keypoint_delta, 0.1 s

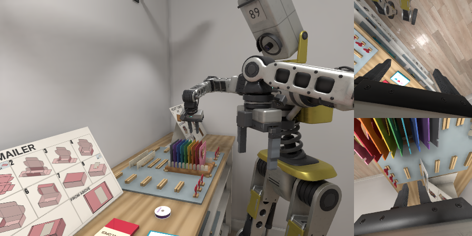R 88 271 1129, 14 92 36, -94 0 35, 24. L 191 189 509, 0 100 0, 27 0 -96, 110. Base. Camera 441, 0 17 98, 100 2 0

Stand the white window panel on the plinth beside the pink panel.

R492501536500500502500500502 L500500500 B500500500
